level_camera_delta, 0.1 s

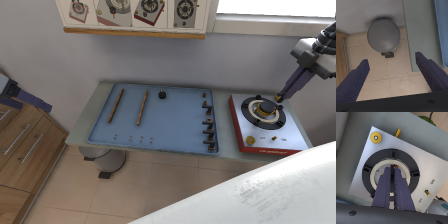R 417 373 373, 0 100 0, 19 0 -98, 7. L -447 374 316, 3 95 31, 99 0 -10, 93. Base. Head -20 52. Camera 518, 0 79 62, 100 0 0

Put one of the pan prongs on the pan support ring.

R516510501500498499497 L500500500 B500500500 E500499
